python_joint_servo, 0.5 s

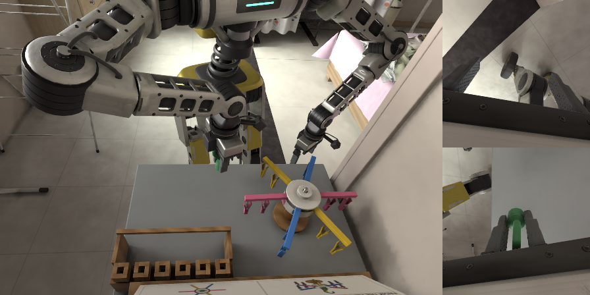R joints 92 45 -120 135 -110 69 4, 277 -154 869, 0 0 -100, 100 -2 0, 26. L joints 48 54 -117 107 -147 48 -82, 219 251 642, 0 0 -100, 26 -97 0, 110. Torso joints 435. Base. Camera 642 -372 1405, -57 34 -74, 43 90 7
right.servo_j([1.601, 0.793, -2.088, 2.357, -1.923, 1.209, 0.077])
right.gripper.move(0.026)
left.servo_j([0.834, 0.941, -2.044, 1.876, -2.560, 0.843, -1.422])
left.gripper.move(0.110)
torso.move(0.435)
base.move(0.000, 0.000, 0.000)

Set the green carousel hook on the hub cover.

right.servo_j([1.737, 0.786, -2.035, 2.375, -1.741, 1.245, -0.342])
right.gripper.move(0.000)
left.servo_j([0.842, 0.939, -2.055, 1.876, -2.560, 0.840, -1.416])
